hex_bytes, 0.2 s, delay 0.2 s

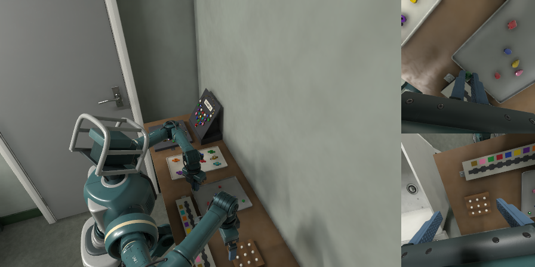R 43 888 504, 0 100 0, -31 0 95, 110. L -75 1058 887, 1 100 0, 79 -1 -61, 13. Base. Camera 1124, -3 63 78, 100 5 0

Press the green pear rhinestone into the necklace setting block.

8008008008008008000008EC5C17FE7E87FF8A6FFF800800800
